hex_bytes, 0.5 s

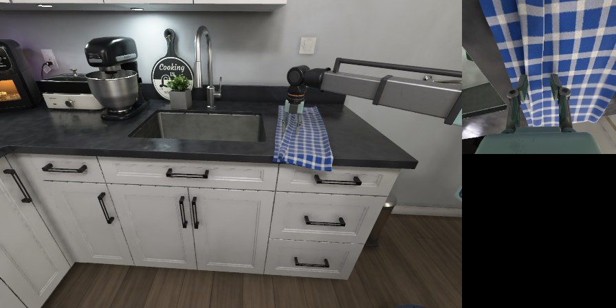R 263 374 870, 1 100 2, 95 0 -31, 42. Base. Camera 1314, 0 50 87, 100 -1 0

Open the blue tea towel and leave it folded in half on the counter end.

80A7D58208008008009EE800800800
